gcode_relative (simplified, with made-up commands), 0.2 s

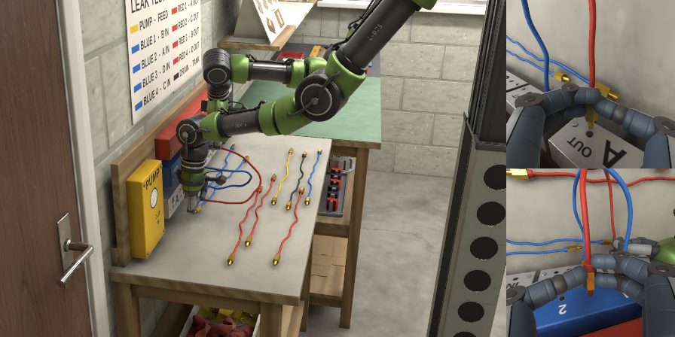R 590 -41 1017, 0 26 -97, -9 96 26, 4, tips 0 -12 126, 12 9 131, -12 10 131. L 612 48 903, 7 -58 -81, 2 82 -58, 0, tips 0 11 127, 12 2 126, -12 -10 133. Base. Camera 184 1411 1614, 18 -90 -40, -98 -21 2

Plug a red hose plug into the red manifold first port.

T1 G91 G1 X0.0 Y0.0 Z0.0 A0.0 B0.0 C0.0 S0.0
T2 G91 G1 X5.2 Y2.7 Z2.3 A0.2 B1.9 C-3.5 S0.0
T2 M100 (thumb) 0.0 -1.0 -0.5
T2 M100 (index) 0.0 1.2 -0.5
T2 M100 (middle) 0.0 1.1 0.0
